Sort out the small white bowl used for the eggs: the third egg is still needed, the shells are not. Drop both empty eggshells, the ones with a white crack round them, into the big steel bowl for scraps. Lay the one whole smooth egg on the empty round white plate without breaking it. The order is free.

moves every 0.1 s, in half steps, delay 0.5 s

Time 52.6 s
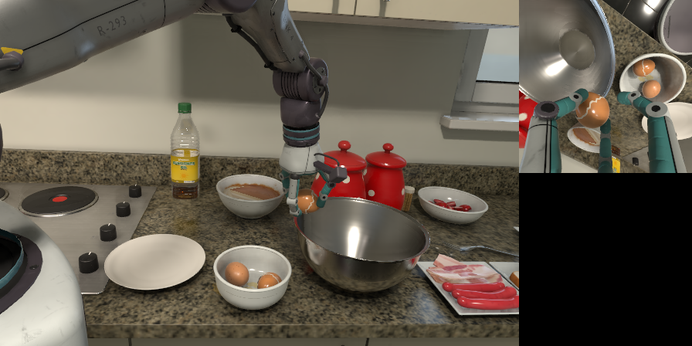C520 R529569405516597519402517494045t500468623i521512622m473516623e488488355

R513524498t500497500i503502500m497502500
Rt500495500i505503500m496502500
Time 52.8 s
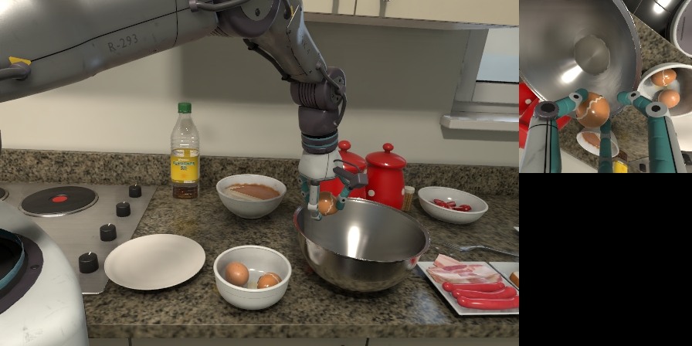C520 R537573407521595523403522494045t500468623i521512622m473516623e492495355

R501500496t500494500i510506501m495503500
Rt500497500m497502500
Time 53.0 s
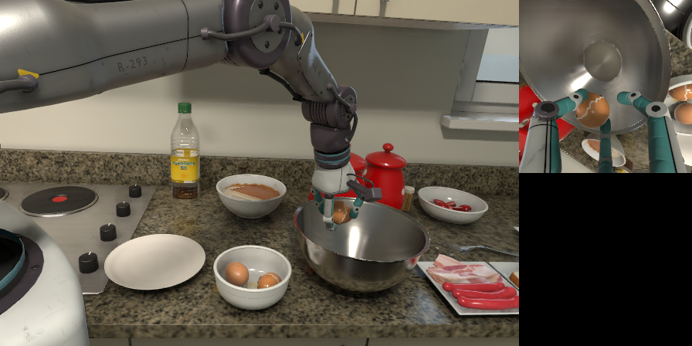C520 R543579408524593526404527495045t500468623i521512622m473516623e494501356

hold
hold
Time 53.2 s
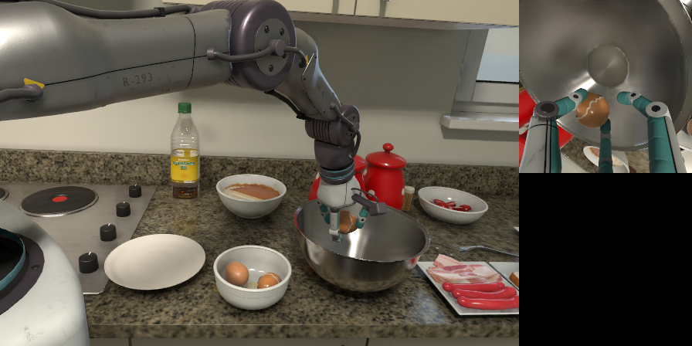C520 R545583408526592527404529495047t500467624i521512622m472516623e495504356

hold
R493482496
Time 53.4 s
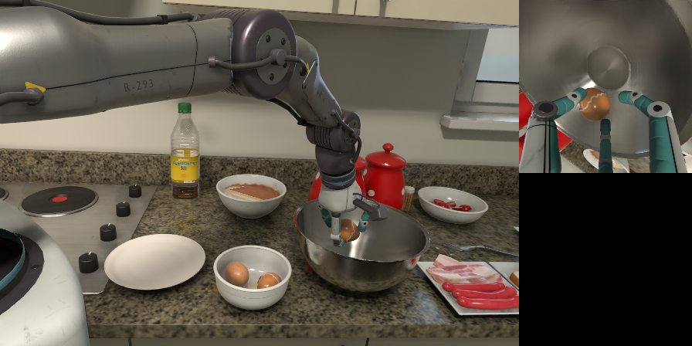C520 R546584408527592528404529495053t500464624i524514622m470518623e495504356

R484462492497498501500i501501501
R468444487496498505500
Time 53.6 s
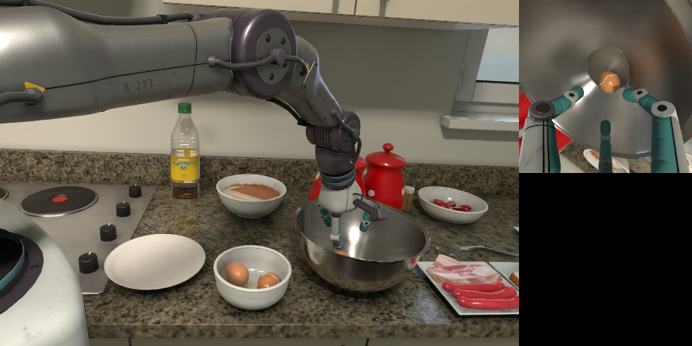C520 R546584408527592528404529495060t500462624i530517623m467519623e495504356

R455436483493498508500i501500500
R436444477493498508500
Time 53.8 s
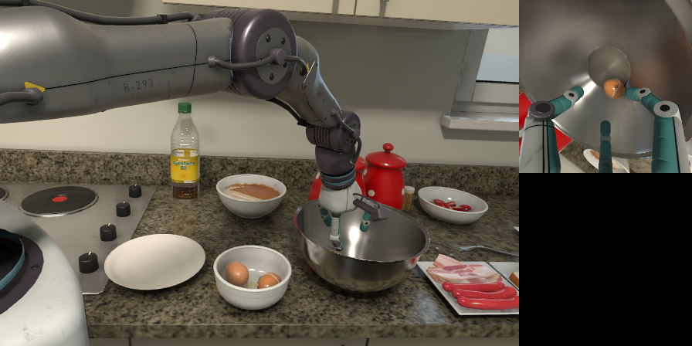C520 R546584408527592528404529495061t500462624i531518623m467519623e495504356

R422460470493496508500
R415480465492496510500
